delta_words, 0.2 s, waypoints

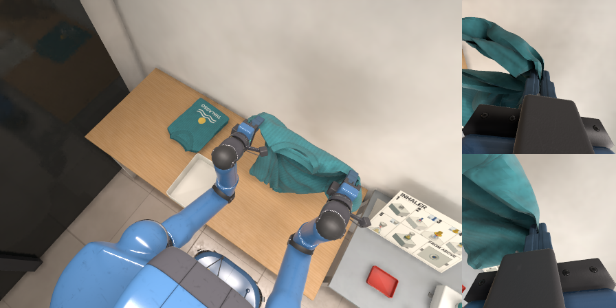R 387 825 302, 54 34 77, 19 -94 28, 3. L 96 825 506, 54 34 77, 19 -94 28, 7. Base. Camera 2388, 0 91 42, 100 0 0

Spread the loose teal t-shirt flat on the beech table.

R right 0 tipaway 0 close 3 L right 0 close 1 B500500500
